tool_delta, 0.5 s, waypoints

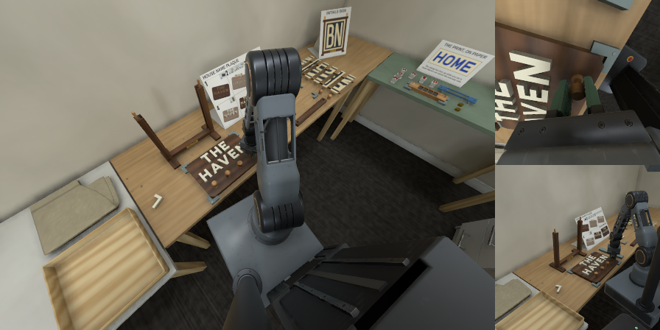R 19 688 465, 0 100 0, 94 0 -34, 24. Base. Head -31 60. Camera 1497, 0 87 50, 100 0 0

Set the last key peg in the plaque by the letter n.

R499501503500500629476 B500500500
